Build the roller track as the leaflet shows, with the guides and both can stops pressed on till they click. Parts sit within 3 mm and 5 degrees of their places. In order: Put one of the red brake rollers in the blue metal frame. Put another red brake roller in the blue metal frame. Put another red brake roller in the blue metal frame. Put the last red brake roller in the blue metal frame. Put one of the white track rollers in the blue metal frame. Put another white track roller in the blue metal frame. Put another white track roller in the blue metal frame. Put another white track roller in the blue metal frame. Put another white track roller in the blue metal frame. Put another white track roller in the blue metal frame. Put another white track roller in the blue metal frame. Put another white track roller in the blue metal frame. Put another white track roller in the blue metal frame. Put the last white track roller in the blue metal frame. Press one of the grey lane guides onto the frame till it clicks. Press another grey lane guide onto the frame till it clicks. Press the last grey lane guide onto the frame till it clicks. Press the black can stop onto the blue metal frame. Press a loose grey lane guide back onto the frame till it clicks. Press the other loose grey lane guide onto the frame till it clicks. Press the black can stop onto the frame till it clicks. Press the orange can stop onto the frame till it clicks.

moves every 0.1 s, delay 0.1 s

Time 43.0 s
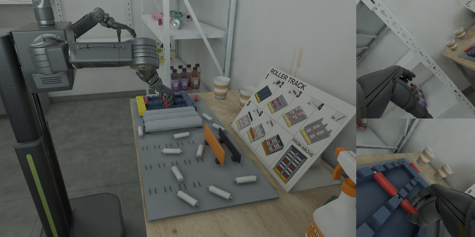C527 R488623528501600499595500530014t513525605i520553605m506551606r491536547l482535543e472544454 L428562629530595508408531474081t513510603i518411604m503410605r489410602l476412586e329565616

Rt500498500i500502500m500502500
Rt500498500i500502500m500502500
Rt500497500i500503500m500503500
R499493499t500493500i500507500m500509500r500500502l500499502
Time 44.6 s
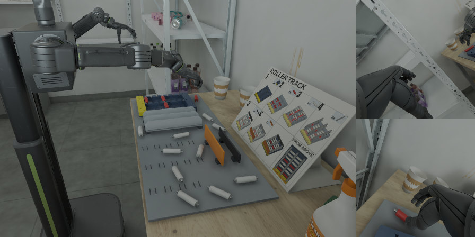C527 R526613562516597516599484497031t513517605i520561606m506561605r491534555l482533550e461557489 L428562629530595509408531474081t513510603i518411604m503410605r489410602l476412586e329566616

hold
hold
hold
hold
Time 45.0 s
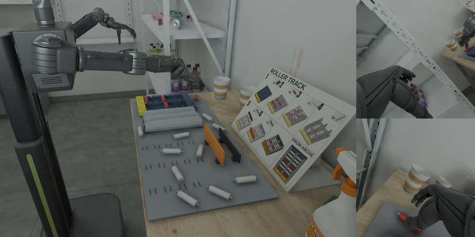C527 R527617563518597517598483496031t513517605i520561606m506561605r491534555l482533550e458561492 L428562629530595509408531474081t513510603i518411604m503410605r489410602l476412586e329566616

hold
R498506499t500503500i500497500m500497500
R498513498500501500500t500505499m500498499
R498519498t500502500m500498500
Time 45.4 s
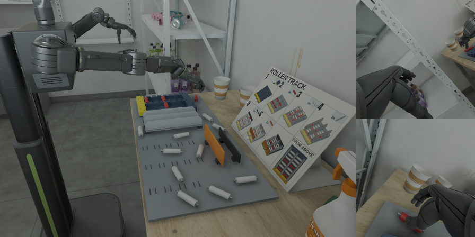C527 R527619563518597517598482496027t513520605i520559606m506559605r491534555l482533550e457562493 L428562629530595509408531474081t513510603i518411604m503410605r489410602l476412586e329566616

R498521498
R498518498
R498513498
hold
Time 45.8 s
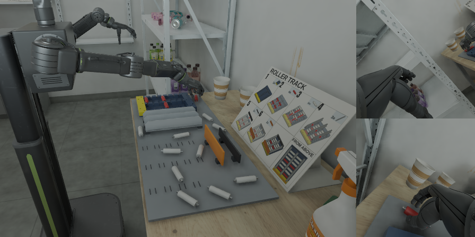C527 R527625563518597516598483495026t513520605i520558606m506558605r491534555l482533550e454566496 L428562629530595508408531474081t513510603i518411604m503410605r489410602l476412586e329566616

hold
hold
hold
R499501498t499503500i500496500m500497500
Rt499505500i500494500m500495500
